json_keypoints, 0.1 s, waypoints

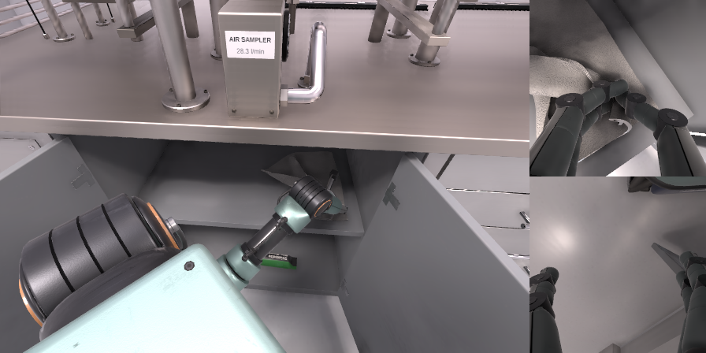R 328 -237 348, 0 0 -100, 0 100 0, 126, tips 0 -75 146, 12 74 147, -12 74 147. L 568 303 438, 67 12 -73, 23 -97 5, 0, tips 0 6 145, 12 2 144, -12 -7 148. Head 50 44. Camera 104 63 1021, 46 55 -70, 76 -64 0
{"right": {"points": [327.9, -237.4, 468.3, 327.8, -310.5, 348.3, 327.8, -164.4, 348.3], "thumb": [0.0, -74.9, 145.6], "index": [11.5, 73.6, 146.7], "middle": [-11.5, 73.6, 146.7]}, "left": {"points": [487.4, 289.6, 526.4, 570.2, 293.8, 439.0, 565.7, 313.2, 437.9], "thumb": [0.0, 5.8, 145.2], "index": [11.5, 2.5, 143.9], "middle": [-11.5, -7.3, 147.5]}, "head": [0.870, 0.769]}

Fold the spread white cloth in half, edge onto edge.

{"right": {"points": [328.5, -237.1, 467.6, 328.4, -310.2, 347.6, 328.4, -164.1, 347.5]}, "left": {"points": [487.7, 286.1, 526.3, 570.5, 290.5, 438.9, 565.8, 310.8, 438.0], "thumb": [0.0, -14.2, 133.2], "index": [11.5, 11.5, 138.9], "middle": [-11.5, 12.7, 137.5]}, "head": [0.868, 0.774]}
